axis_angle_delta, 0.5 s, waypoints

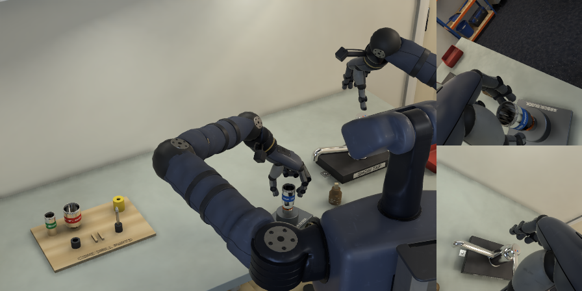R 640 -160 1171, 0 0 -100, 100 0 0, 96, tips 15 -12 123, 21 106 124, 4 106 125, -13 107 122, -28 104 102. L 538 48 967, -2 -1 -100, 16 99 -1, 46, tips 15 -16 124, 24 -78 126, 6 -78 125, -10 -40 64, -21 -39 59. Camera -918 562 2101, 82 -19 -54, -23 -97 -1

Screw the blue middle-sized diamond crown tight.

right position: 0.0 0.0 0.0; thumb: 0.0 0.0 0.0
left position: -0.1 0.0 0.0; rotation: -0.01 -0.01 1.00 40.9; thumb: 0.0 0.0 0.0; index: 0.0 0.1 0.0; middle: 0.0 0.0 0.0; ring: 0.0 0.0 0.2; little: 0.0 0.0 0.0
